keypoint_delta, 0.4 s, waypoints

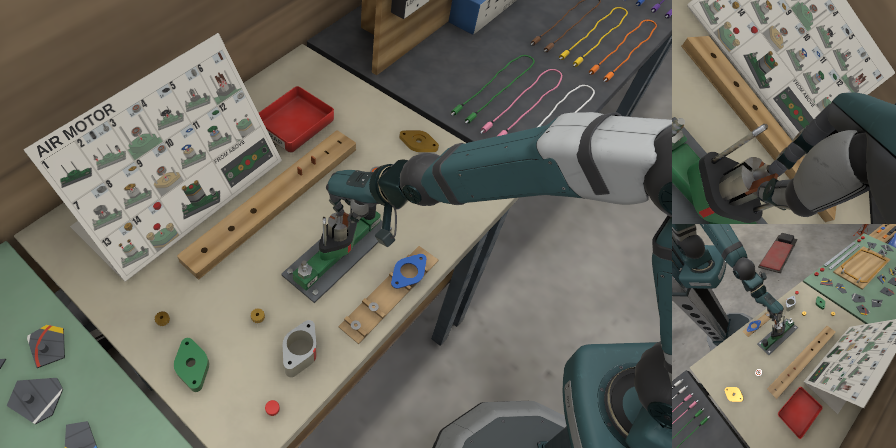R 18 821 603, -5 99 15, -82 -12 55, 2, tips 16 34 125, 16 57 127, 6 44 67. Base. Camera 964, 0 82 58, 100 0 0

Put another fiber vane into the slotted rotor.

R500500500508501495492499505t499496500i499507499m500501504
